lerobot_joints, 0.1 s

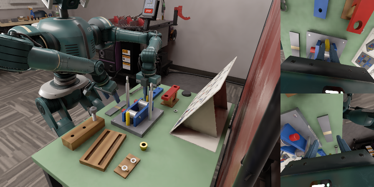R joints 106 32 -119 130 -97 41 10, 314 -18 78, 2 42 -91, -100 3 0, 60. L joints 84 28 -89 98 -95 89 -21, 456 86 83, 0 1 -100, 100 0 0, 15. Torso joints 351. Base. Camera 827 -572 522, -47 74 -49, 84 54 1
{"right_j1.pos": 105.8, "right_j2.pos": 32.0, "right_j3.pos": -119.2, "right_j4.pos": 130.0, "right_j5.pos": -97.5, "right_j6.pos": 41.2, "right_j7.pos": 9.8, "right_grip.pos": 55, "left_j1.pos": 84.5, "left_j2.pos": 28.3, "left_j3.pos": -89.4, "left_j4.pos": 97.6, "left_j5.pos": -95.4, "left_j6.pos": 89.0, "left_j7.pos": -20.9, "left_grip.pos": 14, "t1.pos": 351.5, "forward.pos": 0.0, "left.pos": 0.0, "turn_left.pos": 0.0}

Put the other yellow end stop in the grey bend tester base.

{"right_j1.pos": 105.8, "right_j2.pos": 32.1, "right_j3.pos": -119.2, "right_j4.pos": 129.8, "right_j5.pos": -97.3, "right_j6.pos": 41.2, "right_j7.pos": 9.5, "right_grip.pos": 55, "left_j1.pos": 83.7, "left_j2.pos": 28.4, "left_j3.pos": -89.8, "left_j4.pos": 97.5, "left_j5.pos": -96.1, "left_j6.pos": 88.1, "left_j7.pos": -21.1, "left_grip.pos": 0, "t1.pos": 351.4, "forward.pos": 0.1, "left.pos": 0.0, "turn_left.pos": 0.0}
